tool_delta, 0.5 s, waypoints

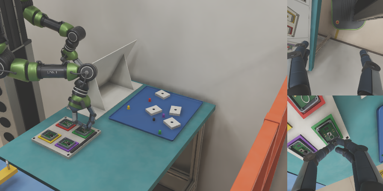R -238 771 1068, 18 98 -2, 82 -13 56, 2, tips 0 -10 145, 12 12 147, -12 7 145. L -378 750 1516, 12 99 -4, -93 12 35, 126, tips 0 75 145, 12 -74 147, -12 -74 147. Base. Camera 1695, 0 50 86, 100 -1 0

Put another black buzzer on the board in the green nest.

R504494506501500502498t500503499i500494498m500500500 L499500500500500500500 B500500500
